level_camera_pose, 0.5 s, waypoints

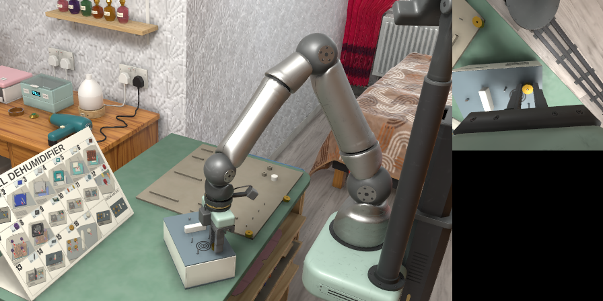R 13 821 1014, 0 100 0, 38 0 -92, 22. Base. Camera 921, 2 47 88, 100 -5 0
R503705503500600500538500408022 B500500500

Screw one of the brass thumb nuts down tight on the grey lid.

R503705503500600500439500421013
